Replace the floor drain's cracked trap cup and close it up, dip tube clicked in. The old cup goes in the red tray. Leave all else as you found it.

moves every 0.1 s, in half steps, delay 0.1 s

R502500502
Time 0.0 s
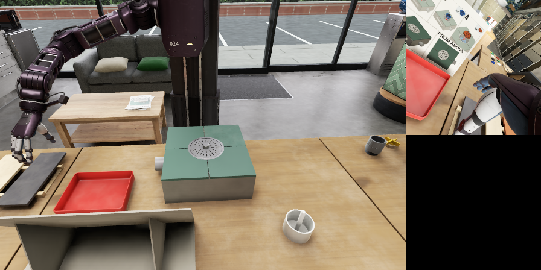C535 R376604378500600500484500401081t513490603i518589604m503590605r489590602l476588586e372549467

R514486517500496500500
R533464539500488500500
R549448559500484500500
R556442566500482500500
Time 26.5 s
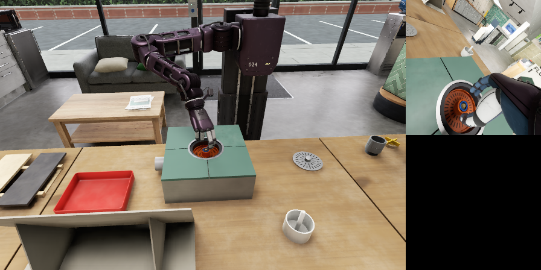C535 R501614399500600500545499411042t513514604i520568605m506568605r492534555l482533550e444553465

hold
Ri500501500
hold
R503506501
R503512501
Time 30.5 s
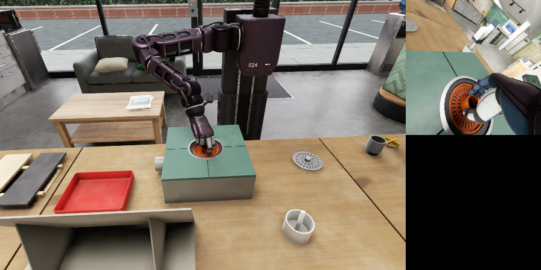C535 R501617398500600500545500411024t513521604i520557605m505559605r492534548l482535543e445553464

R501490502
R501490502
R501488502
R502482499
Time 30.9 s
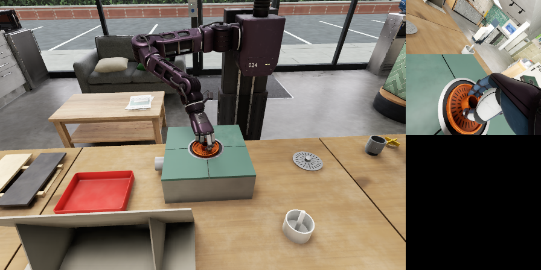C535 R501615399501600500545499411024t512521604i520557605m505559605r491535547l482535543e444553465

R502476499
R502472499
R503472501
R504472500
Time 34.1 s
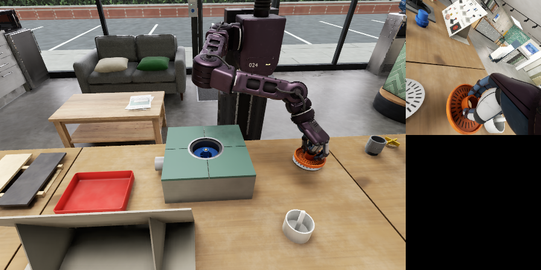C535 R586613380500600500569500428023t513521604i520556605m505558605r491536547l482535543e506560414

R558540489498496501500
R559540491500496500500
R553538493
R533540496e537514503
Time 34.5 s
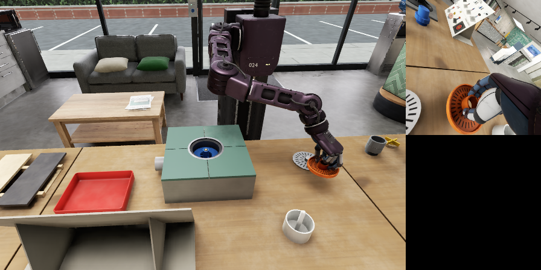C535 R597621378500600500571500430023t513521604i520556605m505558605r491536547l482535543e518565414

R513542500
R500544500
R498546501t500512497i500495499m500493498
R498546501498498501500
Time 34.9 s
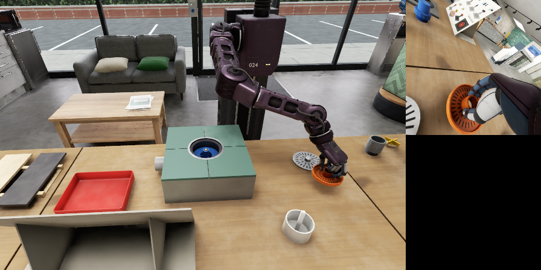C535 R600628378500600500571500430023t513521604i520556605m505558605r491536547l482535543e521568415

R499544503
R501530502
hold
hold
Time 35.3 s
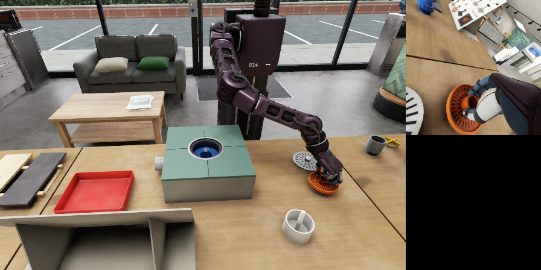C535 R599636377500600499572500431024t512521604i520557605m505558605r491536547l482535543e523573417

hold
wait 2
R499500503
hold
hold
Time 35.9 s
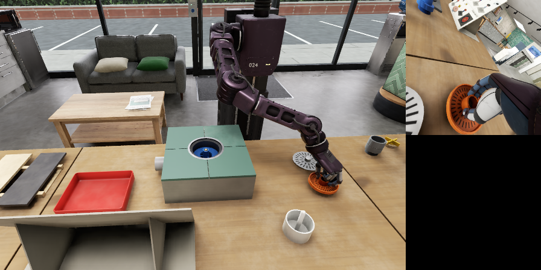C535 R599636377500600499572500430024t512521604i520557605m505558605r491536547l482535543e522573417

hold
R503506501
R503510501
R503512501
R503512501
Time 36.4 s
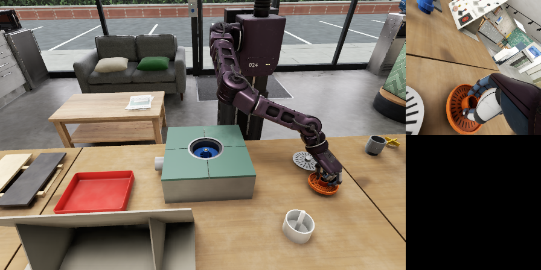C535 R599637377500600499572500430024t512521604i520557605m505558605r491536547l482535543e523574417

R503512503
R503510503
R501508502
R500508500
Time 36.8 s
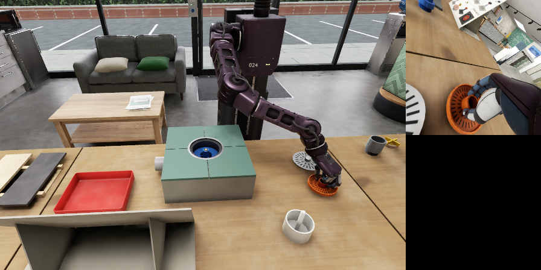C535 R600639377500600500572500430024t512521604i520557605m505558605r491536547l482535543e523575417

R500508500
R501506502
R501504502
hold
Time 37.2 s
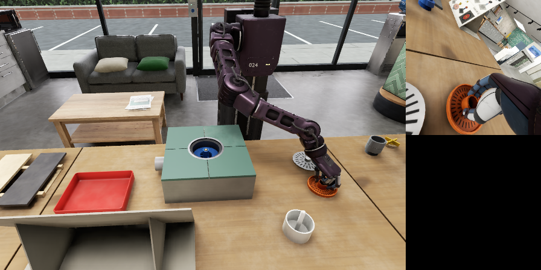C535 R599640377500600499572500430024t512521604i520557605m505558605r491536547l482535543e523576418

R501502502
hold
hold
R501502502
R503504501
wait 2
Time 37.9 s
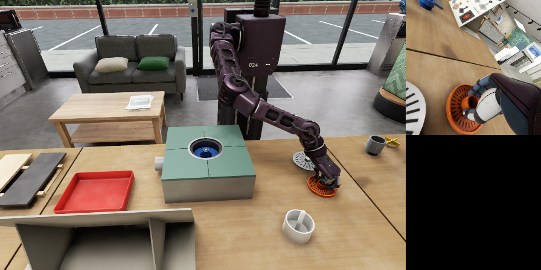C535 R599641377500600499572500430024t512521604i520557605m505558605r491536547l482535543e524576418

R501502502
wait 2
Rt500506499i499497499m500496499
Rt500499500i500499500m500499500
Rt500498500i500502500m500502500
Rt500496500i500505500m500505500
Rt500491500i500511500m500510500r500500501l500500501
Ri500509500m500508500r500499504l501498502
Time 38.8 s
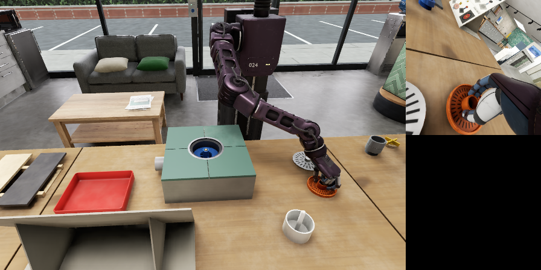C535 R599641377500600499572500430031t512518604i520560605m505562605r491536547l482535543e524576418

Rt500495500r500499503l500498504
Rm500501500r500499505l500499503
Rr500500503l500500502
Rr500501503l500501503
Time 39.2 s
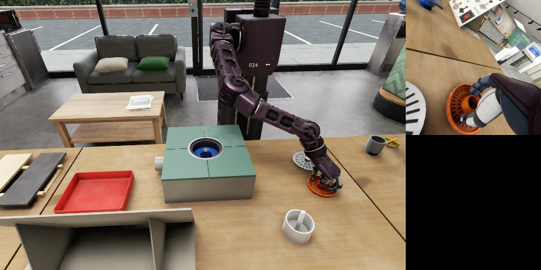C535 R599641377500600499572500430044t512511604i520567605m505568605r491535552l482533547e524576418

R501492502t501499500i500501500r500500502
R500474500l500500501
R500460500i500502500m500501500l501500501
R502456499t500499500i500501500r500499501
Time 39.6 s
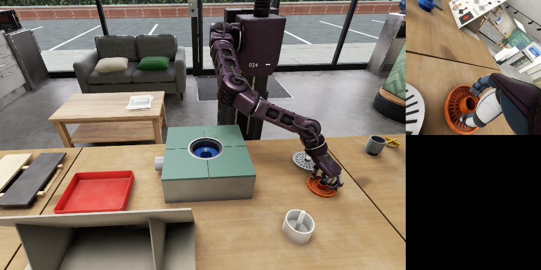C535 R599637377500600499572499431045t513510604i520568605m505568606r491535554l482534549e522574417

R501458502t500498500i500501500m500502500e491464488
R501458502i500501500l500499501
R501466502t500499500
hold
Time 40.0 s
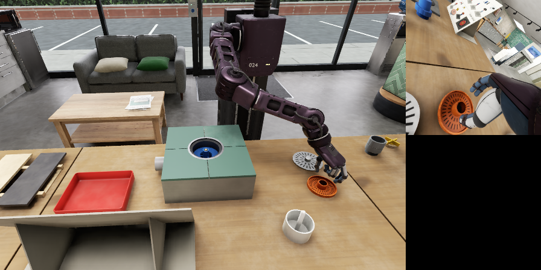C535 R599628377500600499572499430048t513509604i520569605m505570605r491534555l482533550e521568415

hold
hold
R481482507500502500500
R459462511500504500500t500499500i500501500m500501500
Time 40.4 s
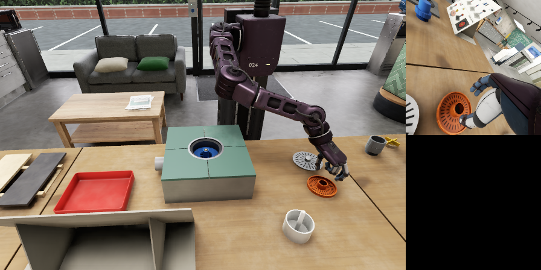C535 R598627377500600500572500430048t513509604i520570605m505570605r491534555l482533550e519567415

R445450514500504500500
R444450517500504500500t500498500i500502500m500502500
R446450516t500499500m500501500
R447450518502504499500t500499500m500501500
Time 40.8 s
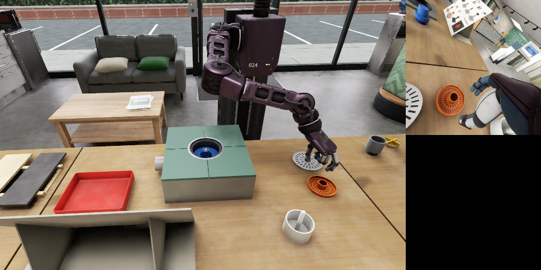C535 R587616380500600499570499428051t513507605i520571605m505571605r491534555l482533550e506561414

R448452515503504501500t500499500
R445454514501504502500
R429466516501506502500e434468516
R412480520500510500500e416474527
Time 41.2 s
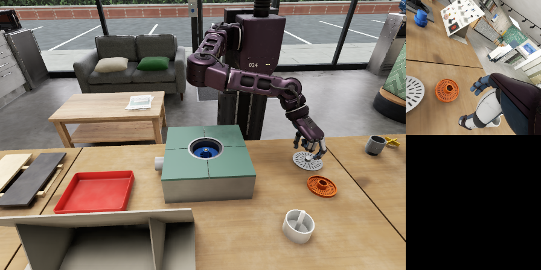C535 R575607383500600499567499426052t513507605i520572605m505572605r491534555l482533550e494556417

R402488524500512500500
R401490526500512500500
R401490527503512501500
R403492526503512501500
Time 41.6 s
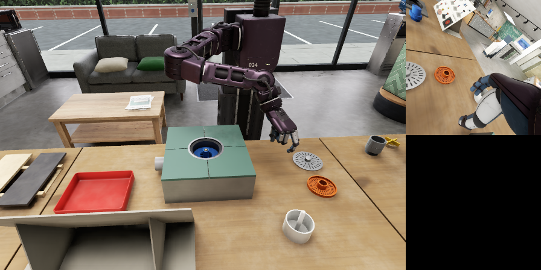C535 R555605387501600499561499421052t513507605i520572605m505572605r491534555l482533550e476554425

R398490525501512502500
R397490526500512500500e420482571
R395490527500512500500
R401494526501512502500
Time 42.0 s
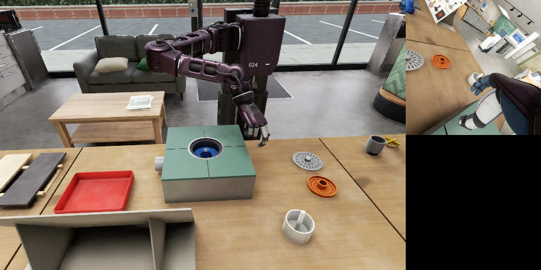C535 R534603392501600499554499416052t513507605i520572605m505572605r491534555l482533550e460551439

R408502522501510502500
R415512517501508502500
R418518516502506499500
R419520518500506500500
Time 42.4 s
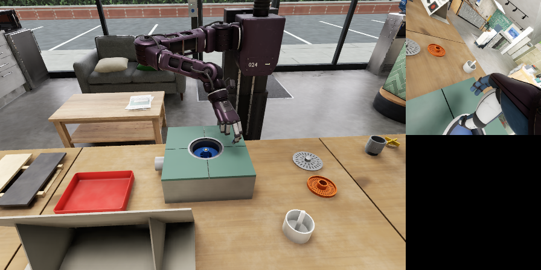C535 R516604395500600499549499413052t513507605i520572605m505572605r491534555l482533550e449551453

R417518518500508500500
R423516518501506502500
R449512513501504502500
hold
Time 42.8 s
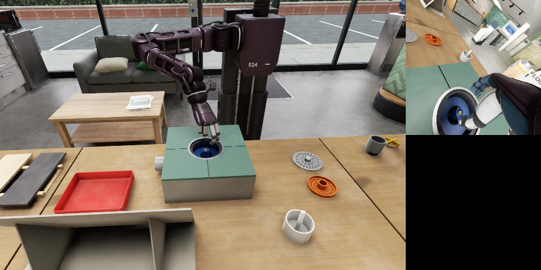C535 R501607399500600499545499411052t513507605i520572605m505572605r491534555l482533550e444551466

hold
R504502499
hold
hold
R502512499t500501500i500499500m500499500
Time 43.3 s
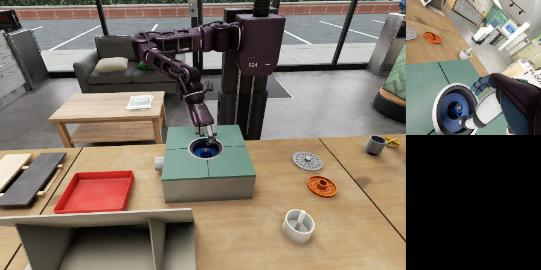C535 R501607399500600499545500411052t513507605i520572605m505572605r491534555l482533550e444551466

R502524499t500506500i499497500m500497499l501500499
R502530499t500505500i500496500m500496500l501500500
R503530501t500505500i500497500m500497500
R503530503t500503500i500496500m500496500
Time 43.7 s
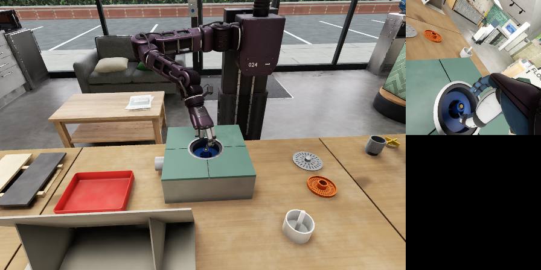C535 R501611398500600500545500411045t513511605i520569605m505569605r491534555l482533550e444552465

R505530502t500505500m500498500
R504526500t500502500i500497500m500497500
R502522499t500505500i500497500m500497500
R503520501t500499500i500500501m501500500
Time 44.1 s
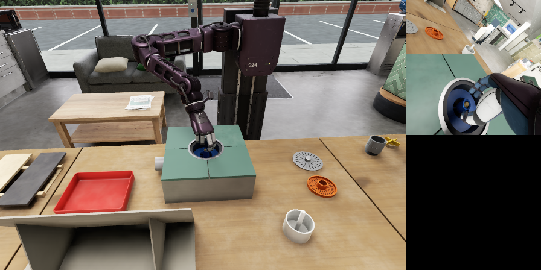C535 R501616398500600500545500411038t513515605i520565605m505565605r491534555l482533550e445554464

R503518501t499500500i500500501m501500500
R503518501t500498500i500499500
R503516501t500501500
R503514501t500501500m499498500
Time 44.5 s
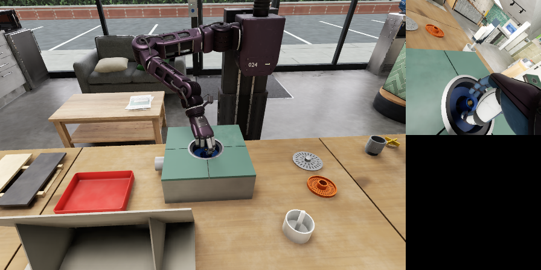C535 R501620399500600500545500411037t512515605i520564606m506565605r491534555l482533550e445555463

R503512501i500499500m499500500
R501512502t500505499i500497499m500498499
R501510502t500501500i500499500m500498500
hold
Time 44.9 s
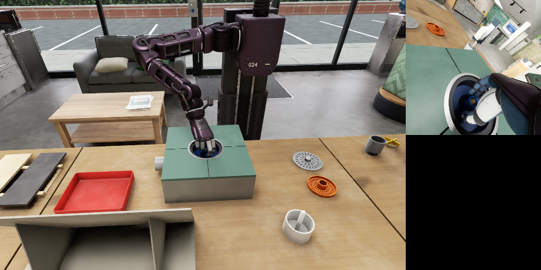C535 R501622399500600500545500411034t513516604i520562605m505564605r491534555l482533550e445555463

hold
Rt500499500
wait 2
Rt500505500i500495500m500495500
hold
Rt500505500i500495500m500495500
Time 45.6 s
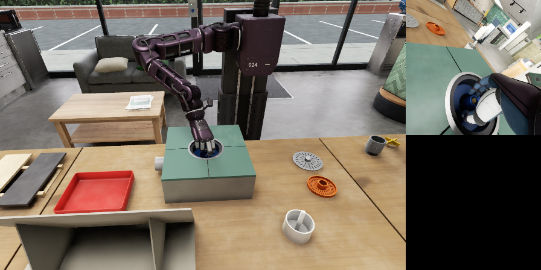C535 R501622399500600499545500411029t512518604i520560605m505560605r491534555l482533550e445555463

Rt500504500i500495500m501500500
R503502501t500504500i500495500m500501500
Rt500504500i500494500
Rt500504500i500500499
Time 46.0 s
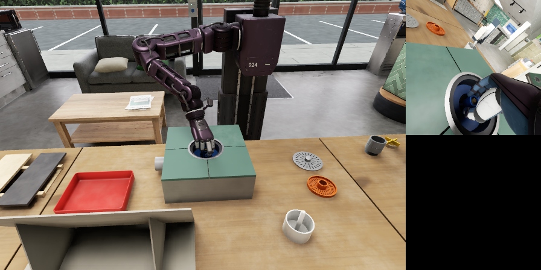C535 R501622399500600499545500411021t513524605i520555606m506559605r491534555l482533550e445555463

Rt500504500
Rt500504500
Rt500504500
Rt500505499i499498500m500497499
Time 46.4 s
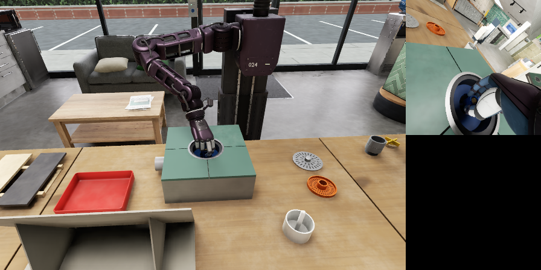C535 R501622399500600500545500411016t513528605i520556605m505559605r491534555l482533550e445555463

Rt501513495i499493498m500493497r500500498l500500498
Rt501515494i499491498m500492497
Rt502517493i499490497m500491497r500500497
Rt502520491i498490497m499489496l501500498
Rt502522490i498490497r500500498
Rt502523490i498489497m499488496r500500498l501500498
Rt503526488i498487496m500486495r500500498l500500498
Rt503528485i498486495m500485494r500500498
Rt504531483i498485494m500484493r500500498l500500498
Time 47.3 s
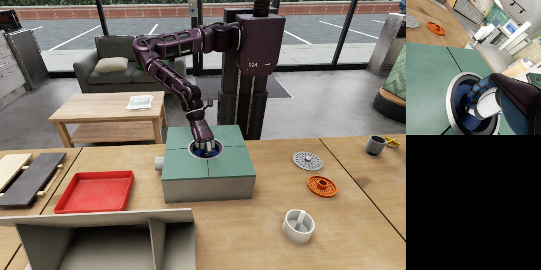C535 R501622399500600500545500411012t513530604i520553605m505557605r492533550l482533545e445555463

R500500500r500501498l500501498
R500498500
R502496499r500501499
R502494499
R502492499
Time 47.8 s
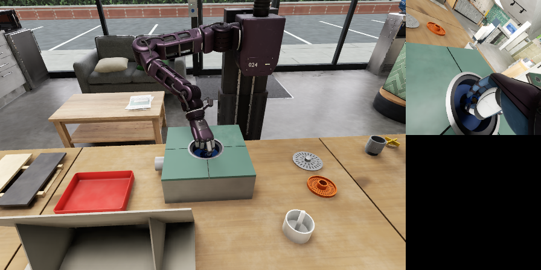C535 R501622399500600500545500411012t513530604i521552604m505557605r492534548l482534543e445555463

Rr500501499l500501499
R501494502
hold
R502498499
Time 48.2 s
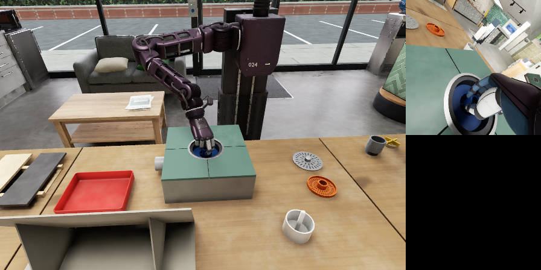C535 R501621399500600499545500411011t513531604i521552604m505558605r492535547l482535543e445555464

R502498499
R503496501
hold
R503496501
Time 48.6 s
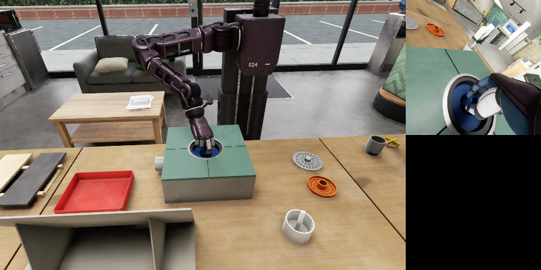C535 R501620399500600500545500411011t513531604i521552604m505558605r492535547l482535543e445555464

hold
R504498500
hold
hold
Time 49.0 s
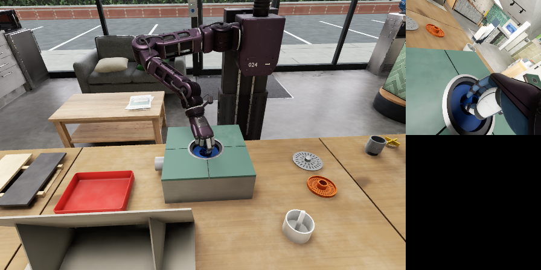C535 R501619399500600499545500411011t513531604i521552604m505558605r492536547l482535543e445555464

hold
hold
Rt504529484r499501499
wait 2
R504496500t503526487i496488495m500485494
R504490500t502523489i497490496m500486494
R504486500t502521490m500487495
R503486501t502520491i498491497m499488496
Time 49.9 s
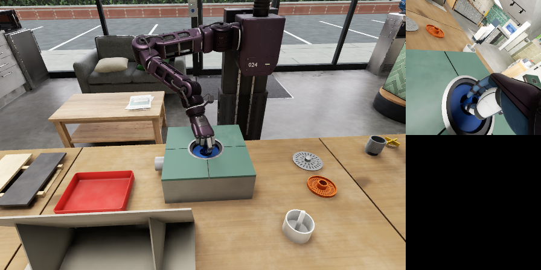C535 R501618399500600499545500411012t513531604i520552604m505558605r491536547l482535542e445554464

R501486502t502519492
R501486502i498492497m500489496
R501488502t502518493
R502488499
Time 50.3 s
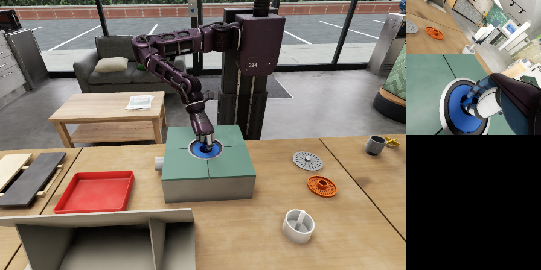C535 R501615399500600499545500411012t513530604i520553604m505558605r491536547l482535542e444553465

R502488499
R503486501
R501488502t502518493i499493498
R501486502
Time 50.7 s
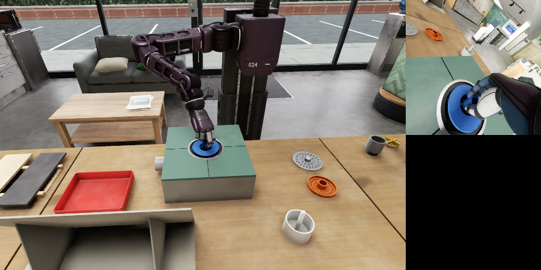C535 R501612399500600499545500411013t513530604i520552604m505558605r491536547l482535542e444553465

R502482499m499490496
R503478501
R503478501
R501478502
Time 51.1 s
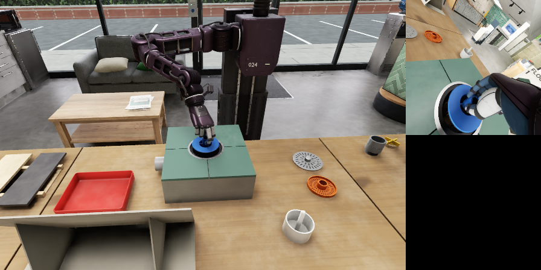C535 R501609399500600499545499411012t513530604i520553605m505558605r491536547l482535542e444552466

R503476501
R504474500
R504476500
R503478501
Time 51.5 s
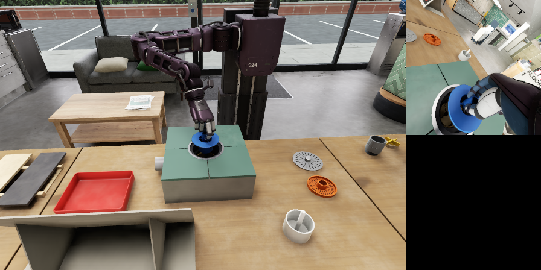C535 R501604399500600499545500411012t513530604i520553605m504558605r491536547l482535542e443551467

R502476499
R503478501
R503486501
hold
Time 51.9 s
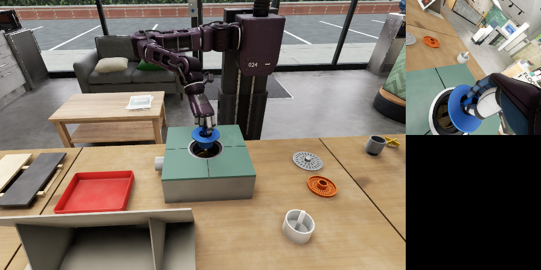C535 R501598399500600499545500411012t513530604i520553605m504558605r491536547l482535542e443550467

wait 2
Rt501517493
R504500500
R515490499500498500500
R525480497500496500500
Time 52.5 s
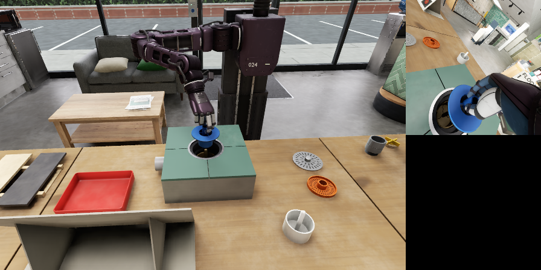C535 R501598399500600500545500411012t513530604i520553605m504558605r491536547l482535542e443550467

R529476498500496500500
R532480499500496500500
R549486499500492500500
R568496500500490500500
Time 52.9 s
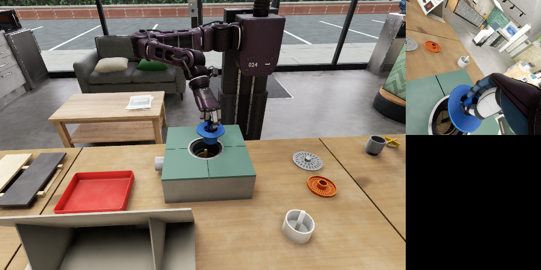C535 R507593398500600499548500412012t513530604i520553605m504558605r491536547l482535542e445549462

R580504498500490500500
R580506498500490500500
R578504498500490500500
R579504500500490500500
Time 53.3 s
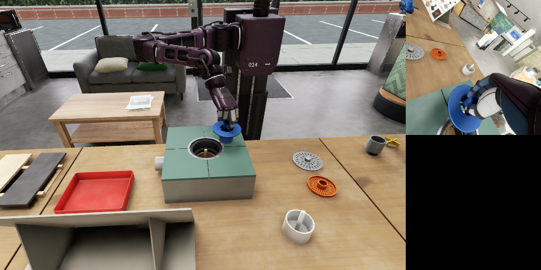C535 R522593398500600500554500416012t513530604i520553605m504558605r491536547l482535542e451550449

R580504502500490500500
R580504502500490500500
R579502500499490498500
R578502498499490498500
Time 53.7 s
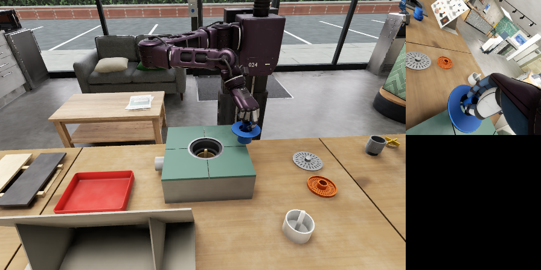C535 R535594398500600500559500419012t513530604i520553605m504558605r491536547l482535542e458551440

R577502499500490500500t500516493i498492497m501489496
R577504499498490501500
R577504501498490501500
R577508501500490500500
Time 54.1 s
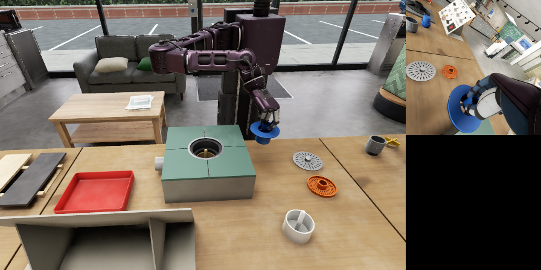C535 R550594397500600500565500424013t512530604i520552604m505557605r491536547l482535542e469553430

R563520502500490500500e549464465
R546534502500492500500e537468478
R535540502499492498500
R534544504499492498500t503517494i499494498m500490496
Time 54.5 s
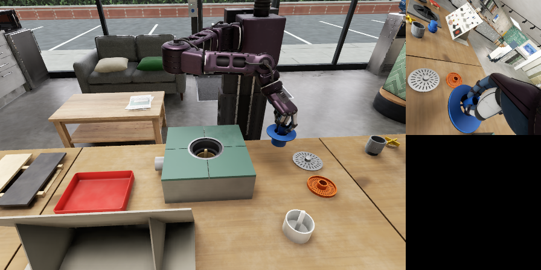C535 R564599398500600500570500428013t511529604i520552604m506558605r491536547l482535542e481551422

R522548502
R511552502
R503554501
R503554501
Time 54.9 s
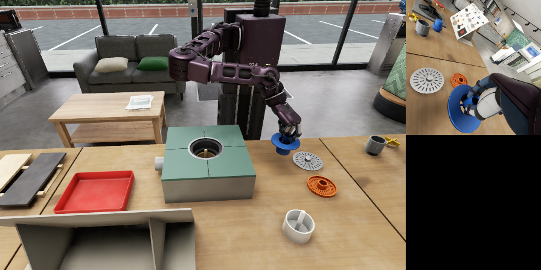C535 R567608397500600500572500430013t512529604i520552604m506557605r491536547l482535542e483557421

R503554503
R503554503
R504552505
R502550506e505522502
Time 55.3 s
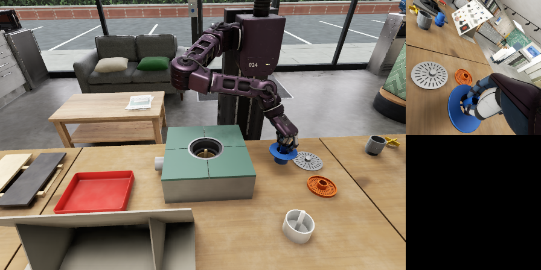C535 R568619398500600500572499430013t512529604i520552604m506557605r491536547l482535542e484564422

R501536504
R501522502
R503514501t503518493
R500512500
